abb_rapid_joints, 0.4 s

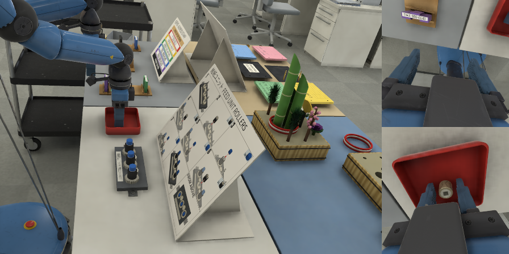R joints -49 33 39 0 -72 32, 423 171 21, 0 0 -100, 28 -96 0, 42. L joints 24 -19 124 0 -105 -8, 290 311 131, 0 0 -100, 28 -96 0, 94. Torso joints 800. Base. Camera 645 -816 651, 1 85 -53, 99 7 14
T_ROB_R: MoveAbsJ [-48.5,32.6,39.2,-0.1,-71.9,32.4], vmax, fine, tool0;
T_ROB_R: g_MoveTo 41.5;
T_ROB_L: MoveAbsJ [24.2,-19.4,124.2,-0.1,-104.8,-8.2], vmax, fine, tool0;
T_ROB_L: g_MoveTo 94.0;
Set_torso [800.0];
Set_base [0.0,0.0,0.0];

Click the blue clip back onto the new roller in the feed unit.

T_ROB_R: MoveAbsJ [-48.5,31.6,42.4,-0.1,-74.1,32.4], vmax, fine, tool0;
Set_base [0.1,-0.1,0.0];
